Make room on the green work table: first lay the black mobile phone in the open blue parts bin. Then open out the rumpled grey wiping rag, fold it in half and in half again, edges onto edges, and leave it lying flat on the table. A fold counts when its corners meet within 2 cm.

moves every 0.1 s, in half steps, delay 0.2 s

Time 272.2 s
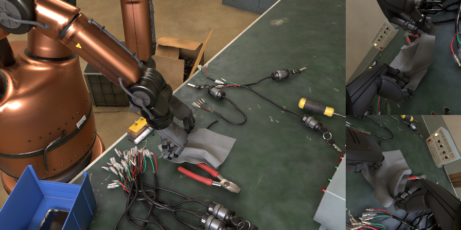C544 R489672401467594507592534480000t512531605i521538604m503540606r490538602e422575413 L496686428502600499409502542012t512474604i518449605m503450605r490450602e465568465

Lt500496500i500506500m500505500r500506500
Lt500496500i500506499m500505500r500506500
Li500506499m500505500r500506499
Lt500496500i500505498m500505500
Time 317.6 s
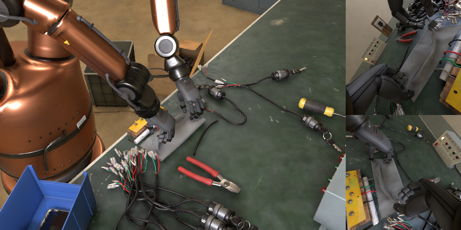C544 R481671417469592524593535486016t513525604i518553605m504554605r489554602e417568410 L503685446501600499440502580024t513479604i517442605m503443605r489442603e476576509

hold
Lt499500500
R500498502500498500500t500493500i500507500m500507500r500507500 L500498500
R501498502500494498500 L500492500
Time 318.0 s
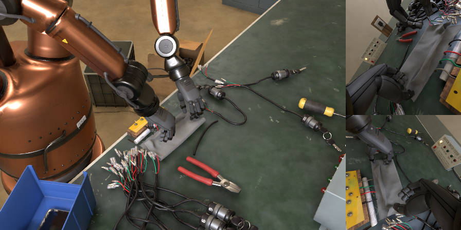C544 R481671417470593523593533487016t513525604i518553605m504554605r489554602e417568410 L503685446501600499440502580024t513479604i517442605m503443605r489442603e476576509

R503498503501488496500 L500482500
R503496503500482492500 L500470500
R505494505498476489500 L501464502
R504494507499472487500 L504456509
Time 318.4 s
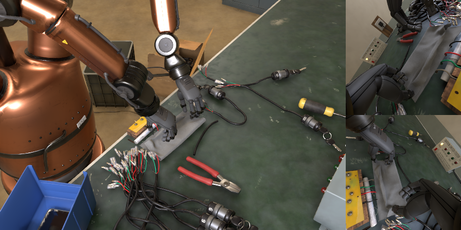C544 R482671418471593521595532493029t513518604i518560605m504561605r489561602e416568407 L504683446501600498440502580024t512479604i517442605m503443605r489442603e474573509

R506496508499470487500 L504452517
R506496508499470487500 L508452528
R506496510499470487500 L512456538498502500500
R506496510499470487500 L514462544497504497500
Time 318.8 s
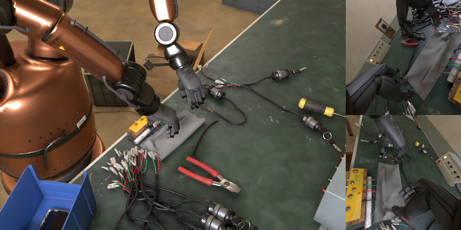C544 R483670419476596514597523513030t513518604i518560605m504561605r489561602e415569401 L504673449501600498440502580024t512479604i517442605m503443605r489442603e468565512

R506496510499470487500 L515468549497504497500
R506496512499470487500 L515470549498504500500
R507498514499470485500 L515468549498504500500
R509498516499472485500 L515468549497504497500
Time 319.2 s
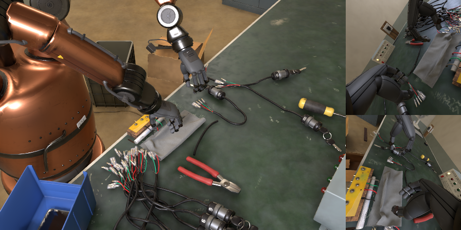C544 R485669421482598508593514534030t513518604i518560605m504561605r489561602e414572395 L508665459503600497442504581024t512479604i517442605m503443605r489442603e462562523

R510500519499472487500 L517470549497504497500
R513502525499470487500 L515470549498504500500
R512506527499470487500 L514472544498504500500
R510506527499472487500 L514474538
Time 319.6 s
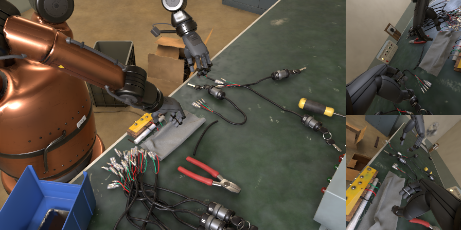C544 R487669425491599504584506554030t513518604i518560605m504561605r489561602e414577390 L511659469504600495444507583024t512479604i517442605m503443605r489442603e456562534

R511504525498474489500 L511480533498502500500
R509504523498478491500 L508484527498502500500
R507502516499484494500 L506488520498502500500
R503502507 L502492511
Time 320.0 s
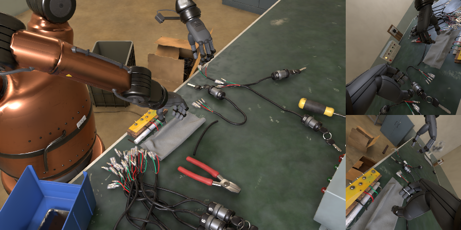C544 R490670430498600502571500570030t513518604i518560605m504561605r489561602e416582388 L514653477504600493446508584024t512479604i517442605m503443605r489442603e452563540

R500500502500498498500
R500500500
hold
R500502500
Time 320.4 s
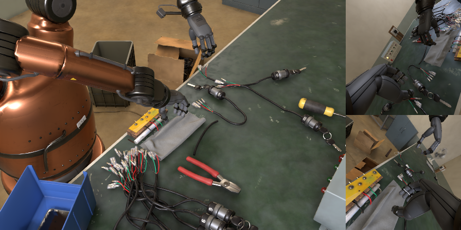C544 R490671432501600501567498574030t513518604i518560605m504561605r489561602e416584388 L514652479504600493447509584024t512479604i517442605m503443605r489442603e451563541

R500520498
R503540497
R503554495
R503556495
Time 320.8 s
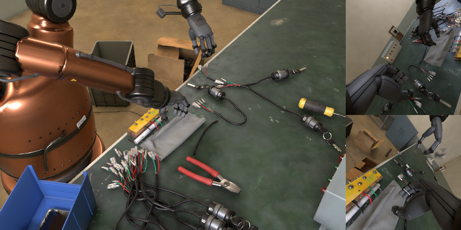C544 R491674432501600502567498574030t513518604i518560605m504561605r489561602e417587387 L514652479505600493447509584024t512479604i517442605m503443605r489442603e451563541

R502546499
R500532500499500498500
R500520500
R498514500
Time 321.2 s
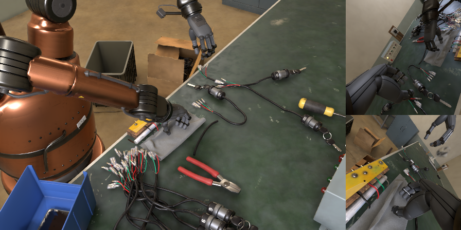C544 R492685431501600502567498574030t513518604i518560605m504561605r489561602e419594387 L514652479504600493447509584024t512479604i517442605m503443605r489442603e451563541

hold
R498510500t499500501
hold
hold
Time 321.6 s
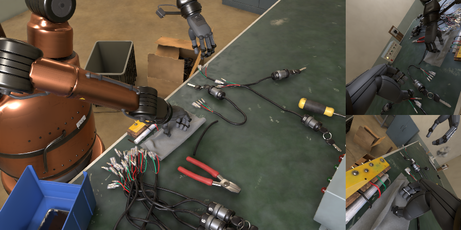C544 R492685431502600501567499574030t513518604i518560605m504561605r489561602e420594387 L514652479505600493447509584024t512479604i517442605m503442605r489442603e451563541

R498510500t499504500i500495500m500496500r500495500
R498508500t500505500
Ri500495500r500495500
Rt500504500i500495500m500496500r500495500
Rt500504500i500495500m500496500r500495500
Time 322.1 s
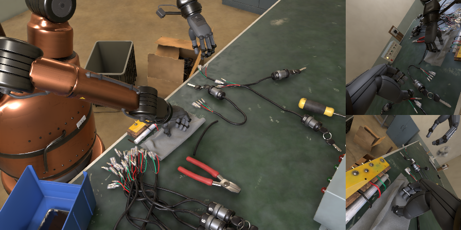C544 R492685431501600500567499574024t513520604i518557605m504558605r489557602e419594387 L514652479505600493447509584024t512479604i517442605m503443605r489442603e451563541

R500506502t500504500i500495500r500495500
Rt500504500i500494500m500496500r500495500
Rt500504500i500494500m500496501r500495500
Rt500504500i500494500m500496501r500495500
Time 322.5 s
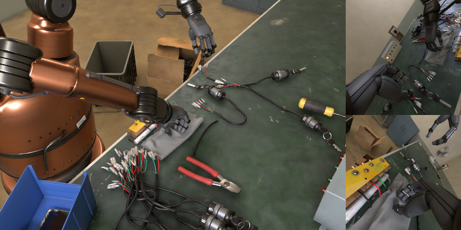C544 R492685431502600501567499574015t513524604i518551606m504553605r489551602e419594387 L514652479505600493447509584024t512479604i517442605m503443605r489442603e451563541

Rt500505500i500494500m500495500r500495500
R498508500t500505500i500494499m500494500r500494500
Rt500505500i500493498m500494500r500494500
Rt500501500i500493498m500494500r500494500
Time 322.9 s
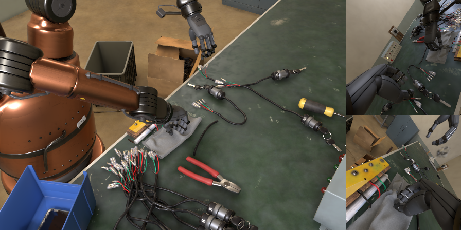C544 R492685431502600501567498574008t513527605i518546606m504549606r489546602e419594387 L514652479505600493447509584024t512479604i517442605m503442605r489442603e451563541

R498508500i500497499m500494499r500495500
Rm500494499
Rt500506499i499498499m500498499
R498506501t501513496i499495498m500498498
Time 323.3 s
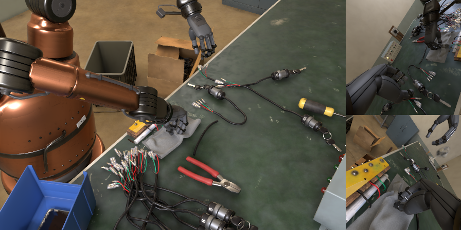C544 R492685431502600501567498574002t513527605i518541605m504542606r489539603e419594387 L514652479505600493447509584024t512479604i517442605m503443605r489442603e451563541

Rt502519494i499492497m500496498
Rt502521492i499491496m500495497
Rt502520493
R498506500t502520493m501496498
hold
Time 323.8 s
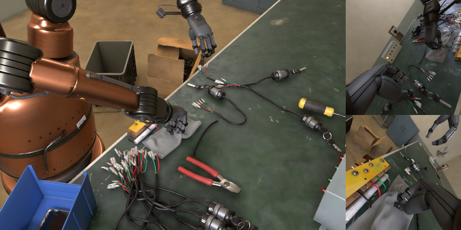C544 R492685431502600501567498574000t513529605i518541605m503540605r489538603e419594387 L514652479505600493447509584024t512479604i517442605m503442605r489442603e451563541

hold
R498492501
R498474501
R500450500
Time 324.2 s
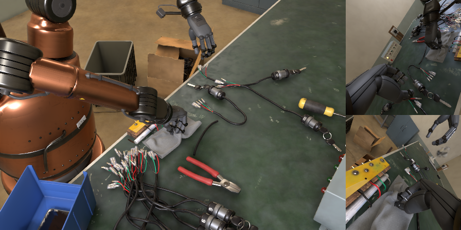C544 R492684431501600501567498574000t513530605i517542605m504541605r489538603e419594387 L514652479504600493447509584024t512479604i517442605m503443605r489442603e451563541

R501436502
R503428503
R509428506502498500500
R517432514510496494500
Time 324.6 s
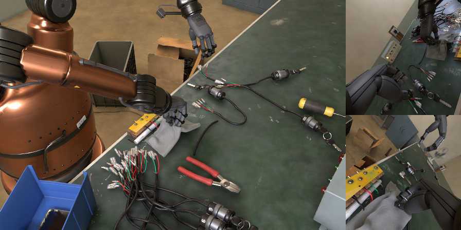C544 R492672431502600501567498574000t513530605i517542605m504541605r489538603e417585388 L514652479504600493447509584024t512479604i517442605m503443605r489442603e451563541

R526440522515494487500
R533450526520492484500
R537460533523490483500
R532474528525492479500
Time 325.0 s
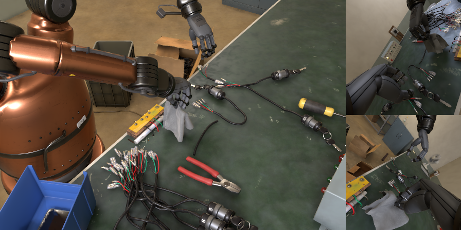C544 R497659436509599511563486576000t513530605i517542605m504541605r489538603e415585385 L514652479505600493447509584024t512479604i517442605m503443605r489442603e451563541

R524486522528496478500
R517496516530500478500
R513500513528500478500
R509502512528500478500
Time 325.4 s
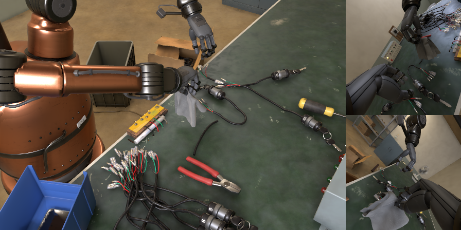C544 R503655442523592531556462573000t513530605i517542605m504541605r489538603e415599379 L514652479504600493447509584024t512479604i517442605m503443605r489442603e451563541

R510502511528502478500
R510504511528502478500
R509506512528500478500
R509508512528500478500
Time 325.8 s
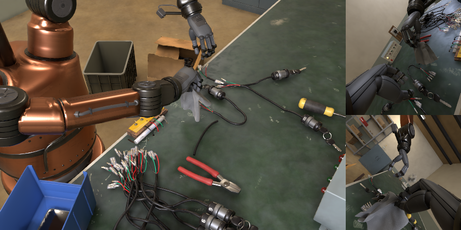C544 R506655446537579549548439563000t513531605i517542605m504541605r489538603e411619374 L514652479504600493447509584024t512479604i517442605m503443605r489442603e451563541

R509510512528500478500
R508508510523502481500
R504506507518502486500
R503502505
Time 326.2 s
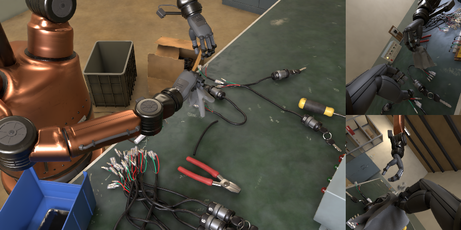C544 R509656449548562562538421549000t513531605i517542605m504541605r489538603e409640378 L514652479504600493447509584024t512479604i517442605m503443605r489442603e451563541

R501502502
R500504502502498500500
hold
hold
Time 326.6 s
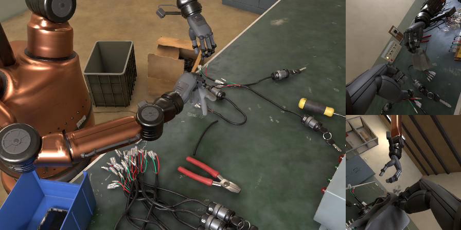C544 R509656449550558565535418546000t513531605i517542605m504541605r489538603e408644379 L514652479505600493447509584024t512479604i517442605m503443605r489442603e451563541

hold
hold
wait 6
Re502494499
R499500504e506480493
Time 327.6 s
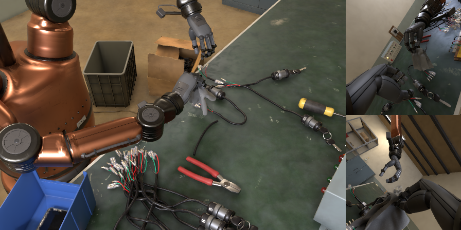C544 R509656449550557565535418546000t513531605i517542605m504541605r489538603e408644380 L514652479505600493447509584024t512479604i517442605m503443605r489442603e451563541

Re509468490
Re509462490
Re510462492
Re512460494
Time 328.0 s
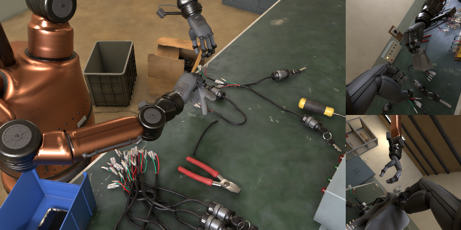C544 R509656449549557565535418545000t513531605i517542605m504541605r489538603e410639378 L514652479505600493447509584024t512479604i517442605m503443605r489442603e451563541

Re509460496
R500500500e514462501
Re516460504
Re512458503
